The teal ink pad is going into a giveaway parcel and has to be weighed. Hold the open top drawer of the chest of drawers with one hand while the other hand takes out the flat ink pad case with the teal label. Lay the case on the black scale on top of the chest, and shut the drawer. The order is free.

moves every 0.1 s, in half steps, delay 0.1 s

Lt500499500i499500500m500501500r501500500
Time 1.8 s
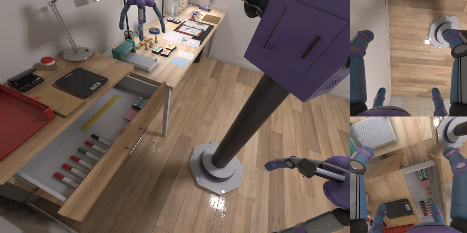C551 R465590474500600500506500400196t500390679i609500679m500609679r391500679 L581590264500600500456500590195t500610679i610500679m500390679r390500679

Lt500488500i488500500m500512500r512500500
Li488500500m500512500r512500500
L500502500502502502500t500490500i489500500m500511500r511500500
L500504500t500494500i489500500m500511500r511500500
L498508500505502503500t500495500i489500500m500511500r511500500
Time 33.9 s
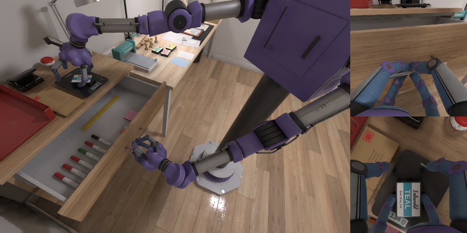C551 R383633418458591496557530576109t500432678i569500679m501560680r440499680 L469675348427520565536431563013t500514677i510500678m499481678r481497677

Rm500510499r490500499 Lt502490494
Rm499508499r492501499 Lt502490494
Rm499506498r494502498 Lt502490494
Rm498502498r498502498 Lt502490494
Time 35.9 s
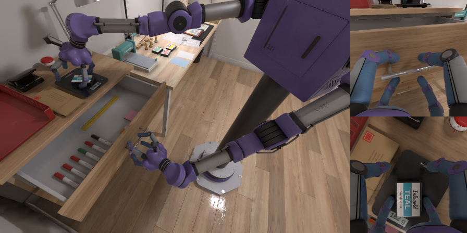C551 R383633418458591496557530576119t500432678i569500679m497570678r431501679 L469675348426521564536431563077t500547678i546500678m500450678r450499678

Rm502498500r501499500
R500498500 L504498497
R500496500 L507498495
R500490500 L514496487
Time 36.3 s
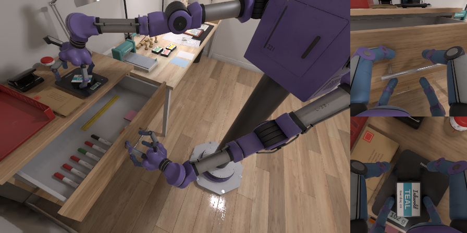C551 R383633418458591496557530576118t500432678i569500679m500569679r430501679 L469675348426521564536431563089t500555679i554500679m500446679r446500679

R502486500 L519494482
R504480497 L526492477
R504478497 L532492474
R506478497 L539492468
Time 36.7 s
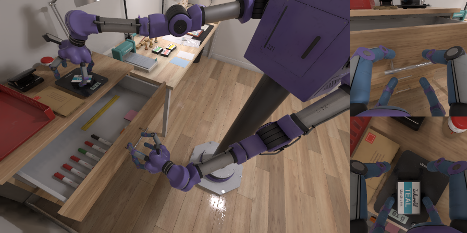C551 R383630418458591496557530576117t500432678i569500679m500568679r431500679 L473674344426521564536431563090t500555679i554500679m500446679r446500679

R507476495 L542488466
R509476492500498500500 L544486463
R508478490500494500500 L544488461
R508480490500490500500 L544488463
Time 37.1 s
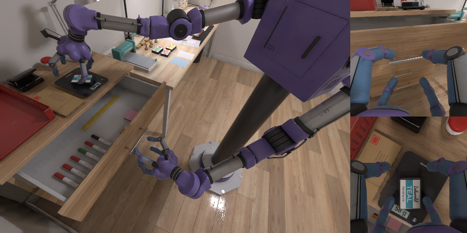C551 R385625417458591496557530577117t500432678i569500679m500568679r431500679 L482671337426521564535431563090t500555679i554500679m500446679r446500679

R510482488500488498500 L542488464
R510484488500488498500 L538490466
R510484488500488500500 L535490469
R508490490500488500500 L530492474
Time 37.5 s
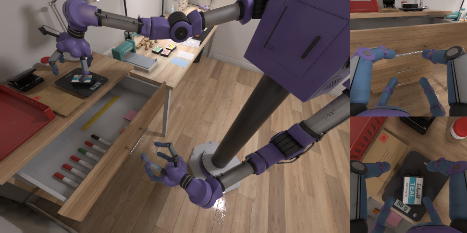C551 R387621414459591492551530581117t500432678i569500679m500568679r431500679 L491669329426521564535431563090t500555679i554500679m500446679r446500679

R507492493500490500500 L525494479
R505496493500492500500 L515496485
L508496490
R502500498500498498500 L503498495
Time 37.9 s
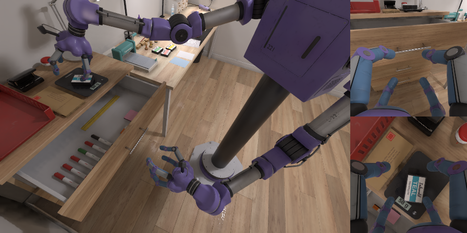C551 R388619412459591489544530585117t500432678i569500679m500568679r431500679 L496668324426521564535431563090t500555679i554500679m500446679r446500679

hold
R500498500 L502500500500498500500
hold
hold
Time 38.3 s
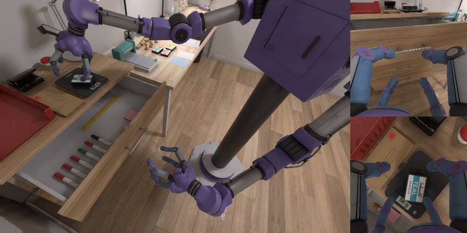C551 R388619412460591489543530585117t500432678i569500679m500568679r431500679 L497667324426521564535431563090t500555679i554500679m500446679r446500679

R502500500500498502500
R506500497
R509502496498498502500
R513500493497496505500
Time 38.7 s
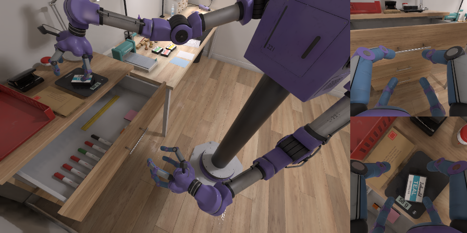C551 R389619412459591489542530585117t500432678i569500679m500568679r431500679 L497667324426521564535431563090t500555679i554500679m500446679r446500679

R521502492497494507500
R526500489495494507500
R533502490494492509500
R539502491494492509500
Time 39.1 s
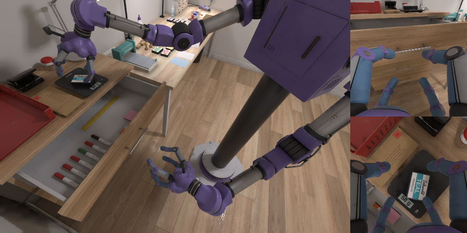C551 R393619410455588485538534586117t500432678i569500679m500568679r431500679 L497667324426521564535431563090t500555679i554500679m500446679r446500679

R549504489494490509500
R555502488494488511500
R561504490492488512500
R568504491492488512500
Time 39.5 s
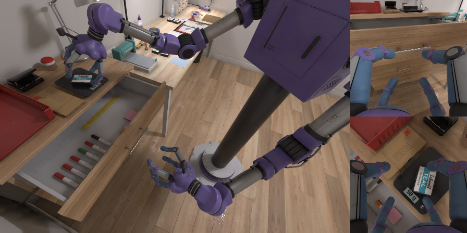C551 R403619407449583478528540587117t500432678i569500679m500568679r431500679 L497667324426521564535431563090t500555679i554500679m500446679r446500679

R576506494492486514500
R584508494492486514500
R591508495492486512500
R594508492490486512500
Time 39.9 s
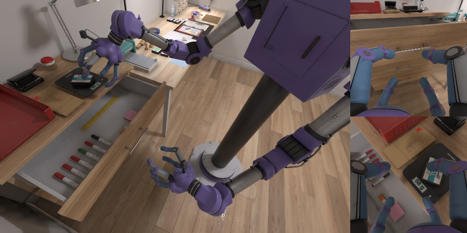C551 R419619405443576469516547587117t500432678i569500679m500568679r431500679 L497667324426521564535431563090t500555679i554500679m500446679r446500679

R599510495490486512500
R604512499492486512500
R606514498492488512500
R606518498492488512500
